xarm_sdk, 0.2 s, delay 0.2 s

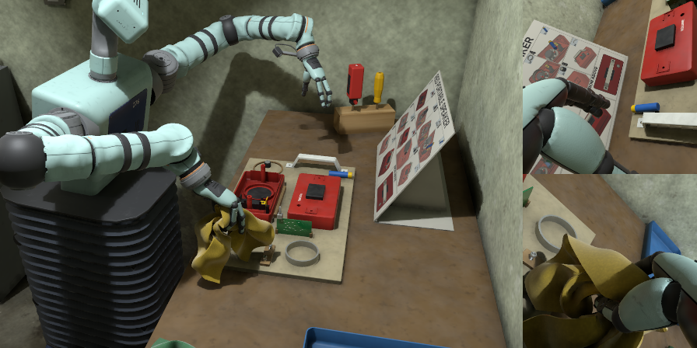R 489 -240 128, 0 -1 -100, 100 -7 0, 0, tips 20 47 99, 17 73 107, 4 34 103. L 550 320 202, 0 0 -100, -77 64 0, 81, tips 13 10 103, 18 -89 104, 3 -89 105. Base. Camera 834 -1054 769, -27 82 -50, 95 30 -1
right.set_servo_cartesian([488.7, -239.5, 128.4, 179.8, 0.5, 85.9])
right.set_gripper_position(0)
right.move_thumb(19.6, 46.7, 99.5)
right.move_index(16.7, 72.9, 107.0)
right.move_middle(3.6, 34.0, 102.8)
left.set_servo_cartesian([550.1, 320.1, 201.6, 179.9, -0.1, -130.0])
left.set_gripper_position(850)
left.move_thumb(12.7, 10.3, 103.3)
left.move_index(17.8, -89.0, 104.3)
left.move_middle(3.5, -89.5, 105.3)
base.move(0.0, 0.0, 0.0)

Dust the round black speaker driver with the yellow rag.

right.set_servo_cartesian([476.6, -188.7, 99.7, 179.9, 0.0, 87.9])
right.move_thumb(16.1, 54.2, 94.6)
right.move_index(17.1, 64.8, 106.9)
right.move_middle(4.3, 29.9, 100.6)
left.set_servo_cartesian([550.0, 320.0, 201.8, 179.9, -0.1, -130.1])
